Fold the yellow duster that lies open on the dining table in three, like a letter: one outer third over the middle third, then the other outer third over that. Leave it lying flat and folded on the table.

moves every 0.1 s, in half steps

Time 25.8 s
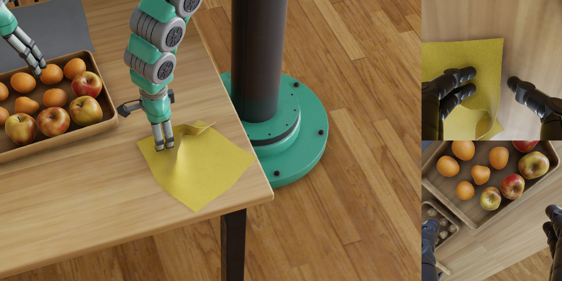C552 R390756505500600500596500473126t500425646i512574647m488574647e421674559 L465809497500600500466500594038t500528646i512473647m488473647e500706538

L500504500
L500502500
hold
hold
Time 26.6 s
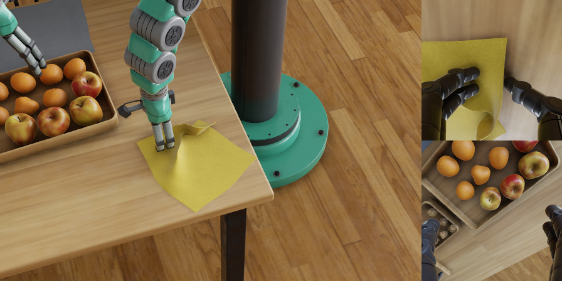C552 R390756505500600500596500473126t500425646i512574647m488574647e421674559 L465810497501600497466503594027t500522646i512478646m488478647e500706539

L501502492t500495500i500505500m500505500
L503502491t500495500i500505500m500505500
L503502491502500502500t500494500i500505500m500505500
L503502493507500503500i500505500m500505500
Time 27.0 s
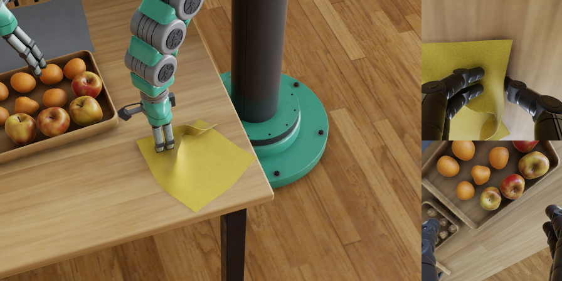C552 R390756505500600500596500473126t500425646i512574647m488574647e421674559 L466810495500600498466502594015t500516646i512484646m488483647e500707538

L503500493513500504500t500495500i500505500m500505500
L505500493517500505500t500494500i500505500m500505500
L503500491517500507500i500505500m500505500
L501498492517500507500t500494500i500504500m500505500
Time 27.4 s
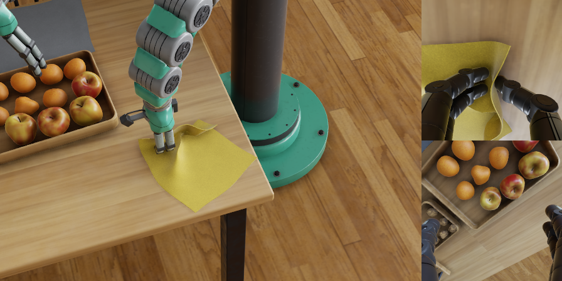C552 R390756505500600500596500473126t500425646i512574647m488574647e421674559 L466810494496599510466490594004t500510646i512490646m488489647e504710531

L505496493519500505500t500494500i500505500m500505500
L503492491517500505500t500494500i500505500m500505500
L503494495511500504500t500494500i500505500m500505500
Li500506500m500506500
